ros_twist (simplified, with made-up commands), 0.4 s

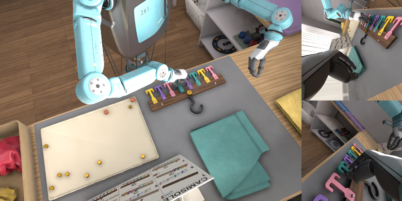R 363 -83 23, 4 5 -100, 46 89 6, 0, tips 17 38 124, 18 57 125, 6 45 62. L 634 97 147, 44 -25 -86, 34 94 -10, 10, tips 15 -34 124, 21 -59 125, 4 -59 125. Base. Camera 651 -587 880, -34 35 -87, 77 63 -5

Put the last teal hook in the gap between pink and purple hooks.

right_twist: {linear: {x: 0.000, y: 0.001, z: -0.012}, angular: {x: 0.03, y: -0.01, z: 0.00}}
right_gripper: {position: 0.000}
right_thumb: {thumb_x: -0.002, thumb_y: -0.002, thumb_z: 0.002}
right_index: {index_x: 0.000, index_y: 0.000, index_z: 0.000}
right_middle: {middle_x: 0.000, middle_y: 0.000, middle_z: 0.000}
left_twist: {linear: {x: 0.000, y: 0.000, z: 0.000}, angular: {x: 0.00, y: 0.00, z: 0.00}}
left_gripper: {position: 0.010}
left_thumb: {thumb_x: 0.000, thumb_y: 0.000, thumb_z: 0.000}
left_index: {index_x: 0.000, index_y: 0.000, index_z: 0.000}
left_middle: {middle_x: 0.000, middle_y: 0.000, middle_z: 0.000}
cmd_vel: {linear: {x: 0.000, y: 0.000}, angular: {z: 0.000}}
